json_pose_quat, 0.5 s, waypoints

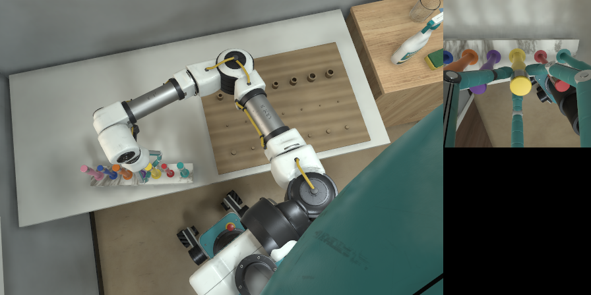R 408 61 149, -2 -2 -100, -92 -40 2, 19, tips 0 -13 199, 17 10 198, -13 8 198. Base. Camera 91 1 1212, 20 -16 -97, -62 -79 0
{"arm": {"position": [0.408, 0.061, 0.149], "rotation": [0.014, 0.836, -0.548, 0.000], "gripper": 0.019, "thumb": [0.000, -0.013, 0.199], "index": [0.017, 0.010, 0.198], "middle": [-0.013, 0.008, 0.198]}, "base": [0.000, 0.000, 0.000]}

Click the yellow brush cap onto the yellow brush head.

{"arm": {"position": [0.408, 0.061, 0.146], "gripper": 0.025, "thumb": [0.000, -0.015, 0.199], "index": [0.018, 0.011, 0.199], "middle": [-0.016, 0.010, 0.198]}}
